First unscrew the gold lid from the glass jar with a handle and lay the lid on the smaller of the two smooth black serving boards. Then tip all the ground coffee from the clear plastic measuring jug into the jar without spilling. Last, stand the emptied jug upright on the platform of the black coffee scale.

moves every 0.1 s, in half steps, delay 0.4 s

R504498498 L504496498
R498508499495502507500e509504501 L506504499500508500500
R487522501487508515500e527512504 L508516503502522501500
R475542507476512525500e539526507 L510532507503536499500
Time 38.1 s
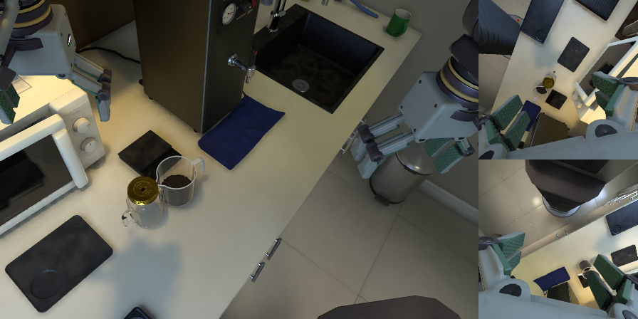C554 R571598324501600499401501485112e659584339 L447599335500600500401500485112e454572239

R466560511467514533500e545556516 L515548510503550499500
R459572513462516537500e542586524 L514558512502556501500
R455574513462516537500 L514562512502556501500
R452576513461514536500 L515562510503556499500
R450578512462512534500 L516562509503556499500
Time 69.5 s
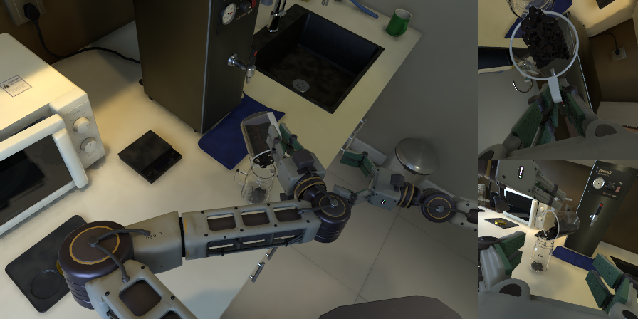C554 R584674368409514538539500592110e726643306 L541651376468514594405500468014e463641293

L502496494504500501500
L502498494506500502500
hold
L500498493503498502500
L500496493503498502500
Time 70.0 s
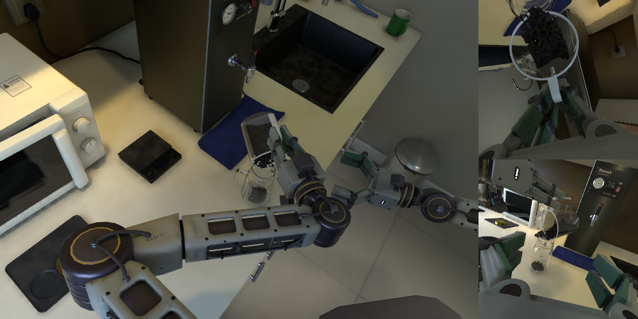C554 R584674368409514538539500592110e726643306 L541651375468511594405500468014e463641293

L502498494504500501500
L502498494504500501500
L500496493504500501500
L500498493503500502500
L500498493503500502500
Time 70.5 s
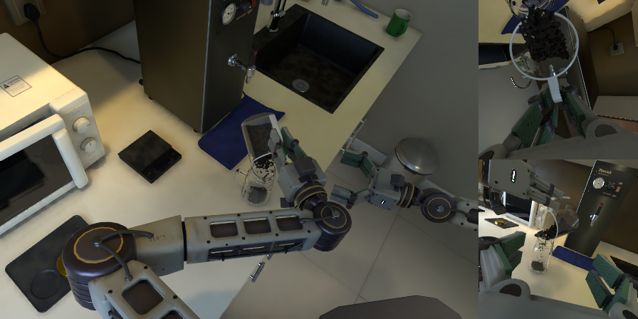C554 R584674368409514538539500592110e726643306 L542651374467507594405500467014e464642293

L502498494506500502500
L502498494
L500498493504498501500
L500498493
L502498494503500502500
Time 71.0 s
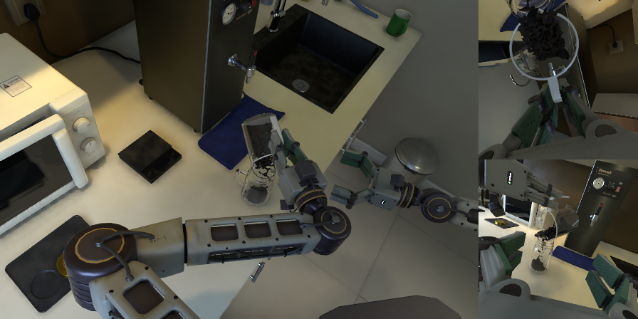C554 R584674368409514538539500592110e726643306 L542651372467503594406500467014e464643293

L502498494505500503500
L500498493504500501500
L500498493504500501500
hold
hold
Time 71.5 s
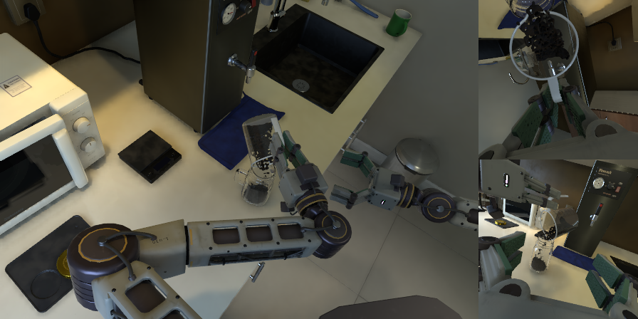C554 R584674368409514538539500592110e726643306 L543652371466500594406499466014e465644293

hold
hold
hold
hold
hold
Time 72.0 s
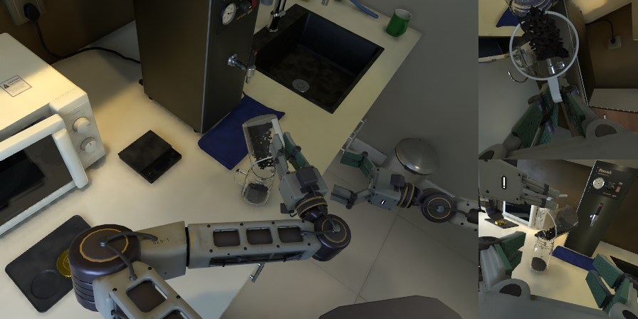C554 R584674368409514538539500592110e726643306 L543652371466498594406500466014e465644293

hold
hold
hold
hold
hold
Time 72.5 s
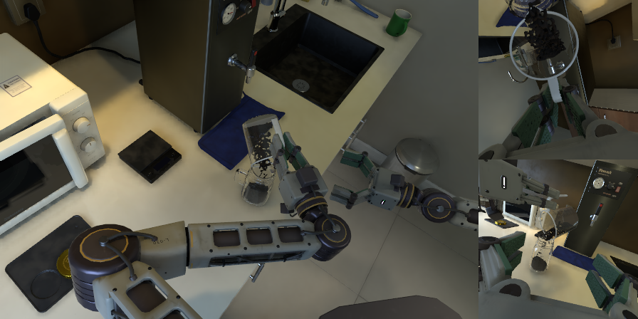C554 R584674368409514538539500592110e726643306 L543652371466498594406500466014e465644293

hold
hold
hold
hold
hold
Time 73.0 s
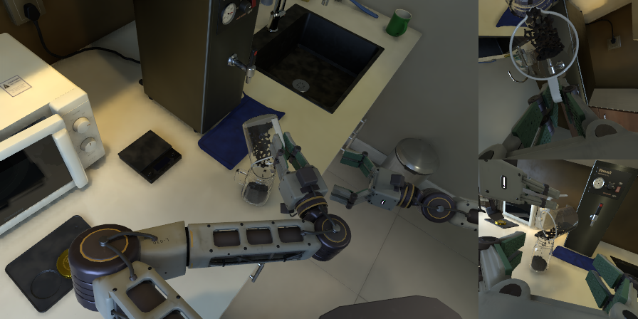C554 R584674368409514538539500592110e726643306 L543652371466498594406500466014e465644293

hold
hold
hold
hold
hold
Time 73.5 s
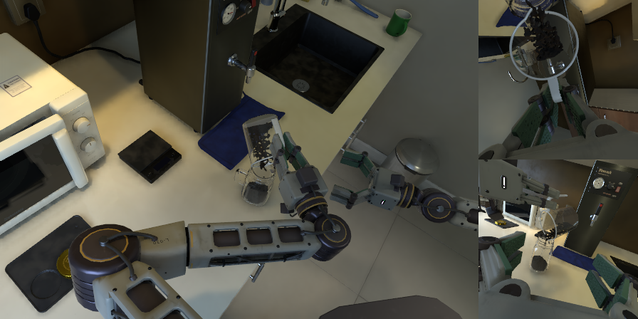C554 R584674368409514538539500592110e726643306 L543652371466498594406500466014e465644293

hold
hold
hold
hold
hold
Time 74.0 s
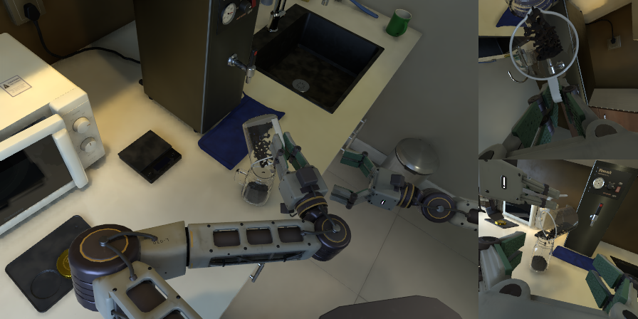C554 R584674368409514538539500592110e726643306 L543652371466498594406500466014e465644293

hold
hold
hold
hold
hold
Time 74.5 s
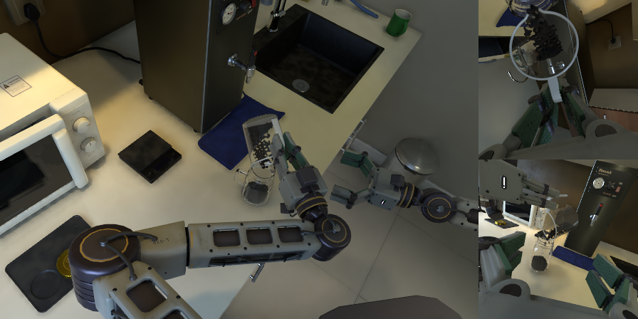C554 R584674368409514538539500592110e726643306 L543652371466498594406500466014e465644293

hold
hold
hold
hold
hold
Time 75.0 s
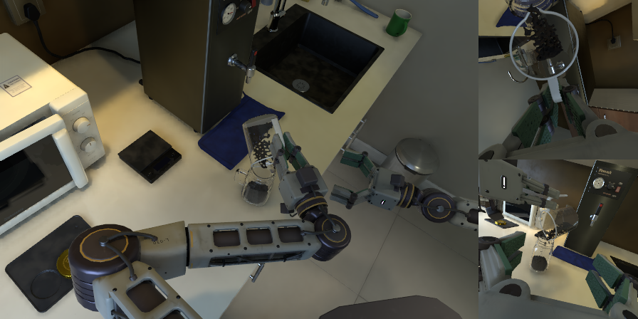C554 R584674368409514538539500592110e726643306 L543652371466498594406500466014e465644293

hold
hold
hold
hold
hold
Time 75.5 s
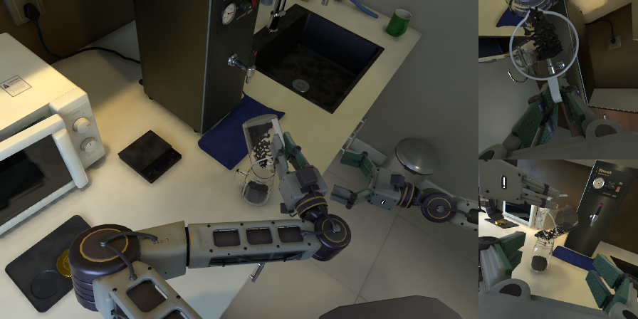C554 R584674368409514538539500592110e726643306 L543652371466498594406500466014e465644293

hold
hold
hold
hold
hold
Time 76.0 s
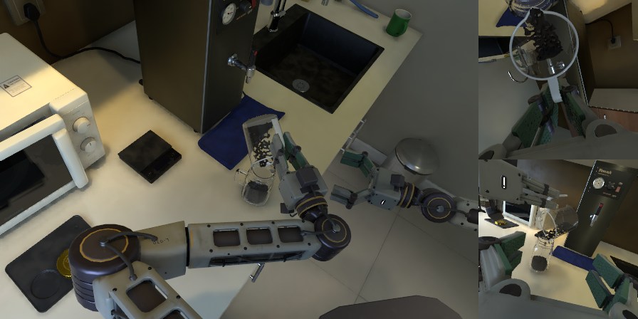C554 R584674368409514538539500592110e726643306 L543652371466498594406500466014e465644293

hold
hold
L501498496503500499500e502494504
L501498496504500501500
L501498496503500502500
L499498494503500502500
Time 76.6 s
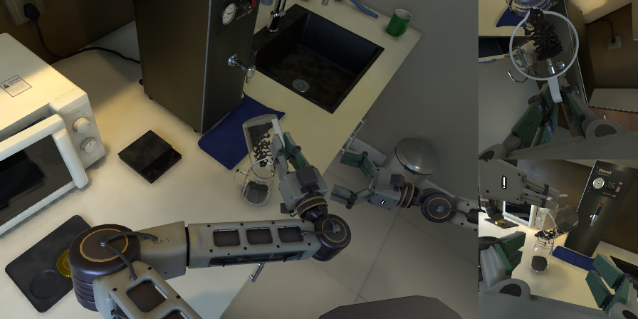C554 R584674368409514538539500592110e726643306 L543652371466498594406500466014e465644293

L500496493504498501500
L500498493504498501500
L501498496503500502500
L501498496503500502500
L499498494504500501500
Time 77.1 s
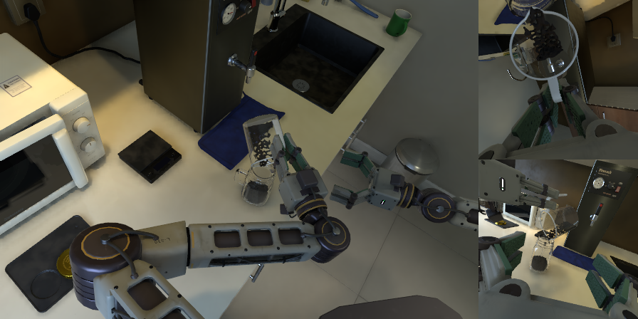C554 R584674368409514538539500592110e726643306 L543652370466495594406500466014e465644294

L499498494504500501500
L501498496503500502500
L502498494503500502500
L500498493504500501500
L500498493506500502500
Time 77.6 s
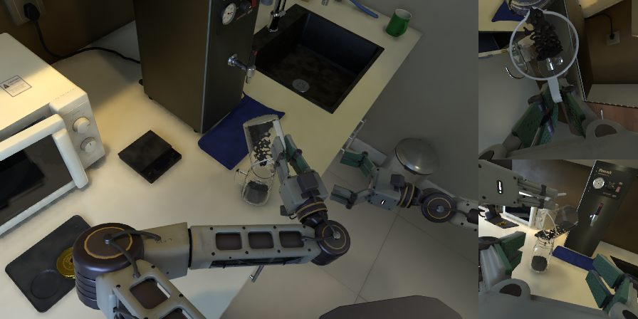C554 R584674368409514538539500592110e726643306 L543652369466491594406500466014e465645294

L502498494
L502498494504498501500
L500500493506498502500
L501500491506500502500
L503498492506500502500
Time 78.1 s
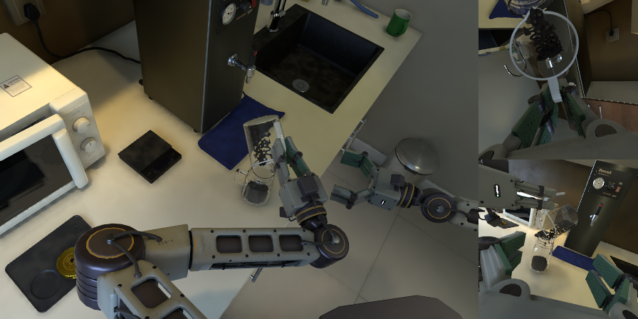C554 R584674368409514538539500592110e726643306 L544653368466487593406500466014e466645294

L503498492
L500500493505500503500
L500500493506500502500
L501500491506498502500
L503500492506498502500
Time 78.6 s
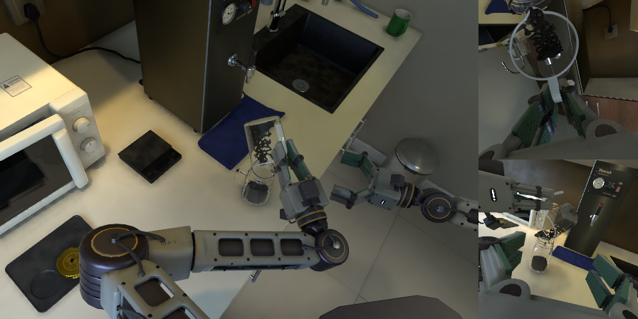C554 R584674368409514538539500592110e726643306 L544653367465483592406500465014e467647295

L503500492506500502500e502514497
L501500491506500502500e500518493
L501500491506500502500e502516494
L501500491506500502500e503518492
L501500491506500502500e501518491
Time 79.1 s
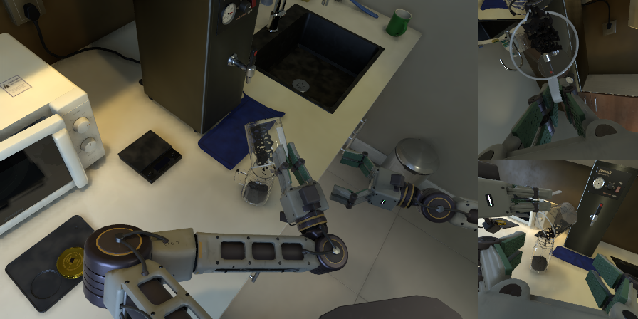C554 R584674368409514538539500592110e726643306 L545654365465477591407500464014e468649295

L502502494505500503500e503518492
L502500494507498505500e503520492
L501500491508498503500e506522492
L502502489508500503500e504518491
Re496504502 L502504489508500503500e503518492
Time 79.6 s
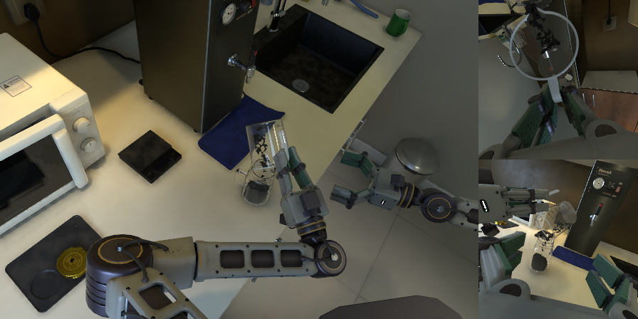C554 R584674368409514538539500592110e726643306 L546655364466472590407500464014e468654293

Re498504503 L502502489508500503500e506520492
Re498504503 L504504491508500503500e506520492
Re498502503 L505502489509500504500e507518493
L503504488511498505500e508520491
Re496504502 L503506488512498503500e508522491
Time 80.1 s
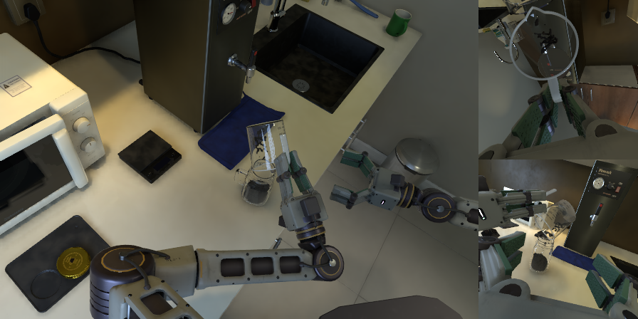C554 R584675368409514538539500592110e726643306 L546656362466465587407500463014e470659290

Re498504503 L503506488512500503500e508520491
Re498504503 L505508486511500505500e508520491
Re498502503 L505508486513498506500e508520491
L503510485514498505500e510520490
L503512485515500506500e510518490
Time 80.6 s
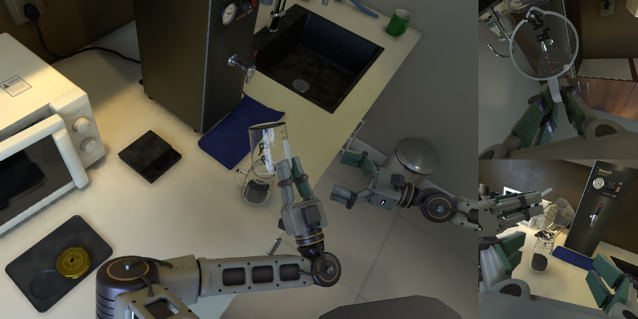C554 R584675368409514538539500592110e726643306 L548658360466456583407500462014e472665288

Re498504503 L505512486515500506500e508518491
L505512486515500506500e508520491
L505512486514500507500e507518490
L501506491509500504500
L499500494
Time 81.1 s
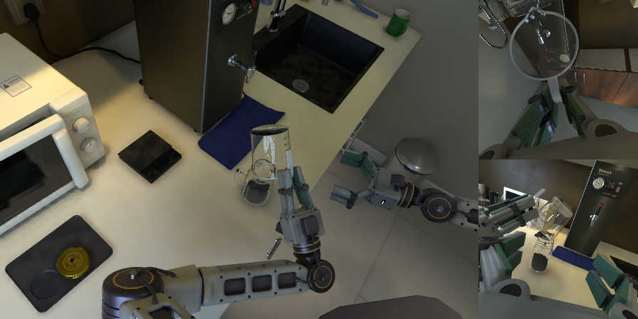C554 R584674368409514538539500592110e726643306 L549662356468443576408500462014e474670285

hold
hold
hold
hold
hold
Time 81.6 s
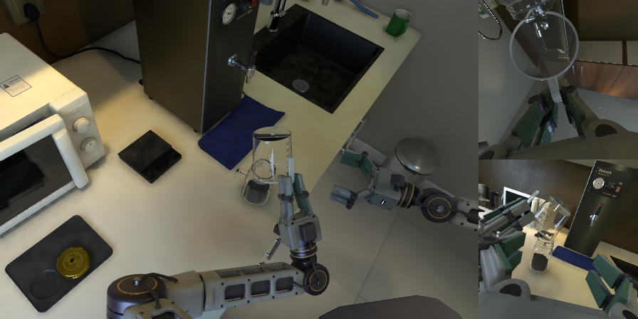C554 R584674368409514538539500592110e726643306 L550664355470437572408500462014e475673283

hold
L495486511488502497500e492504487
L489472524475502490500e485506475
L483464532464502485500
L478456539456504482500
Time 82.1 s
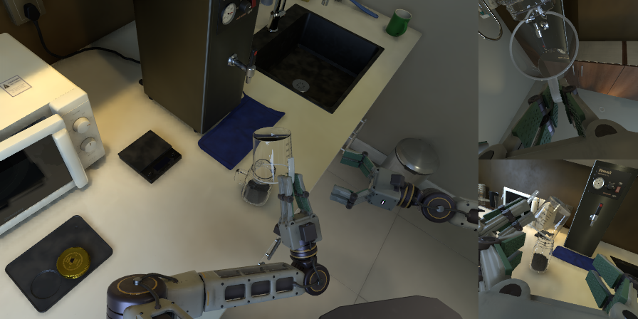C554 R584674368409514538539500592110e726643306 L550664355470437572408500462014e475673283

L479456541455504484500
L481458538457504485500e495498494
L481462535459504489500e503516485
L473466532463504501500e493502488
L464476531467506516500
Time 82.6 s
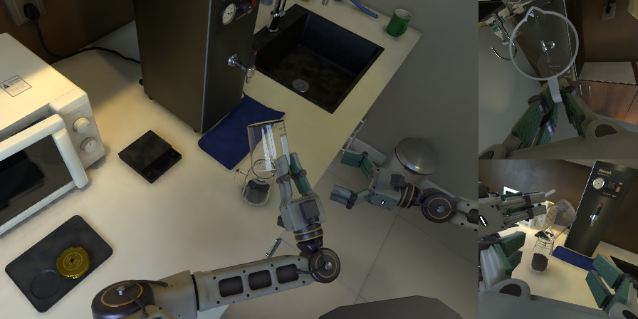C554 R584674368409514538539500592110e726643306 L545655365466470589407500464014e470671280

L456494533472510534500
L450514534474512545500
L443524536474514548500
L443530541473516547500
L441534540469518545500e459440474
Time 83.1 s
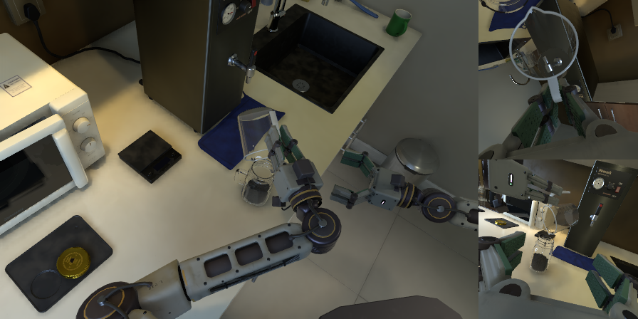C554 R584674368409514538539500592110e726643306 L537649375471500596406479472014e465667276

L442536538469518542500e463440477
Re499502502 L440536534467520541500
L438536530467520541500
L436534526466522539500
L440530520465524537500
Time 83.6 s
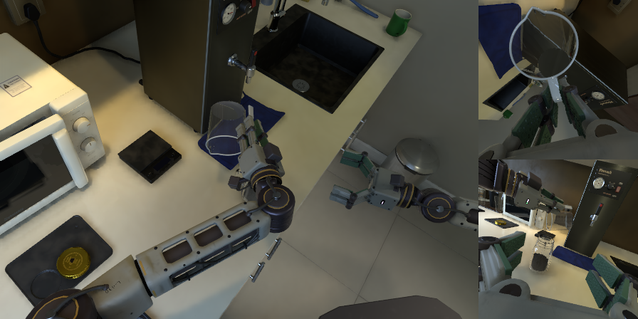C554 R584674368409514538539500592110e726643306 L522658387482516597423436497014e452651269

L442524514466524535500
L443522509469524535500
L446518504470524533500
L448514501469524532500
L449512497469526532500
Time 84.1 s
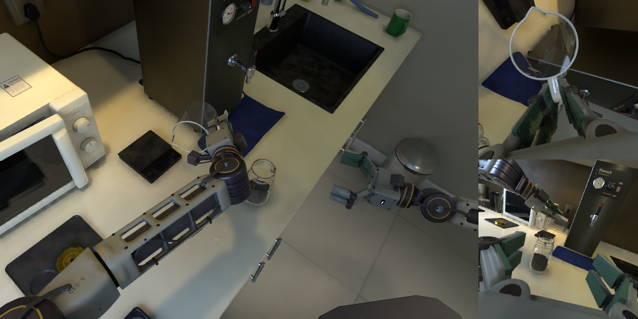C554 R584674368409514538539500592110e726643306 L505668394492543590454418535014e446638263

L453512494470526530500
L455510491469528532500
L456508489469530532500
L457508488469532532500
L460508484469532532500
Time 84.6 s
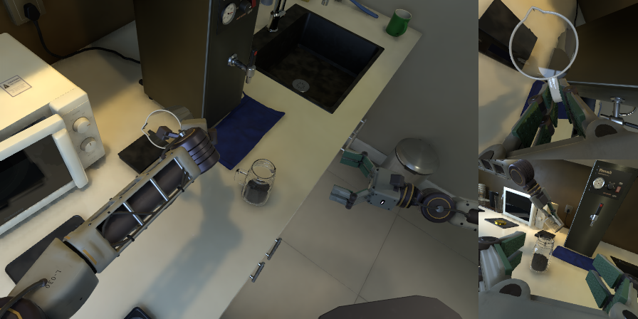C554 R584674368409514538539500592110e726643306 L490673395496566575491425565014e445631262

L464508485469534532500
L467508485470534533500
L471510485470536533500
L476512486469536532500
L482514490472534530500
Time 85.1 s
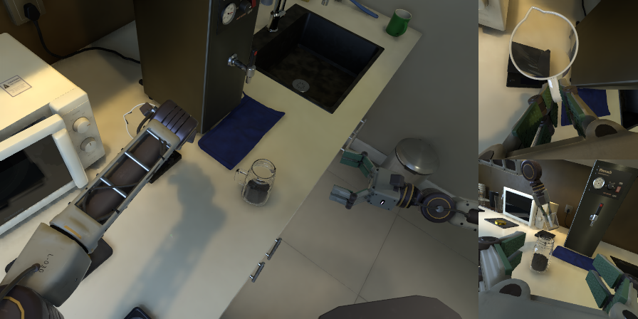C554 R584674368409514538539500592110e726643306 L478676392493584553533452581014e446628267

L488514492476534527500e516494537
L492512494480528522500e515492535
L495508497485522519500
L499506497490514510500
hold
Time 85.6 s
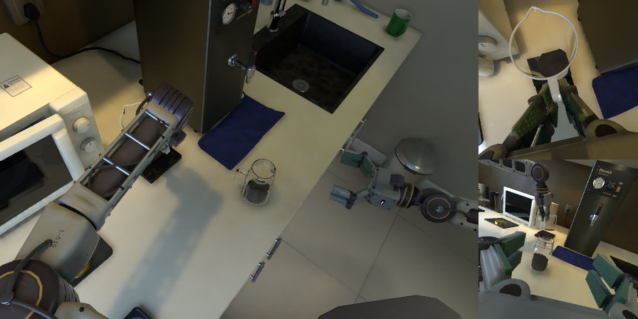C554 R584674368409514538539500592110e726643306 L472681389482593533569488572014e449626274

hold
hold
hold
hold
hold
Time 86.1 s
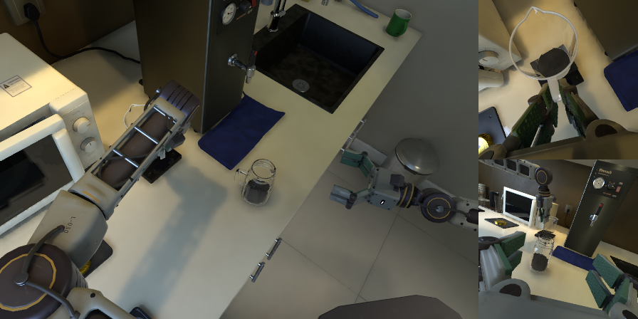C554 R584674368409514538539500592110e726643306 L471683389478594527577500564014e450626278

hold
L501500498
L501506496
L497514493502502501500
L497518493
L497520493500502500500
L496520495
L496514495500502500500
L499508494
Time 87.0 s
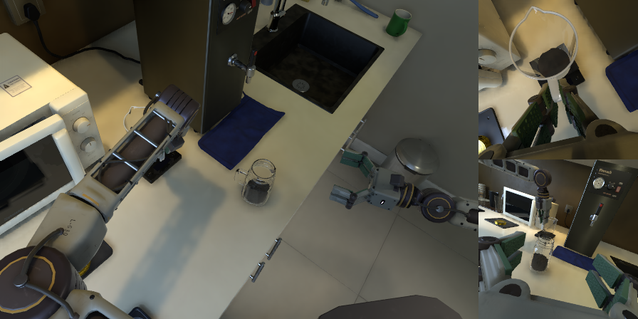C554 R584674368409514538539500592110e726643306 L471686388477593528577500563014e450627277

L501502496
hold
hold
hold
hold
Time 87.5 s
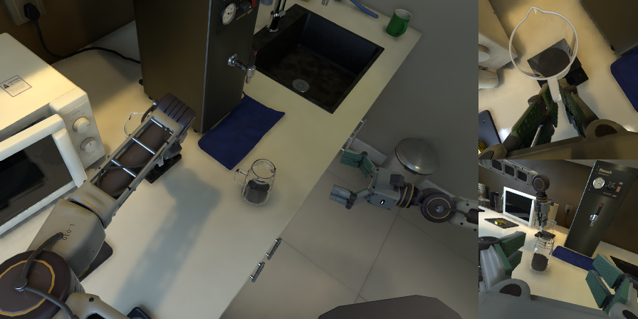C554 R584674368409514538539500592110e726643306 L470690388478593528578500562014e450628276

L501498498500500500532
hold
hold
hold
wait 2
L503488495500500500503
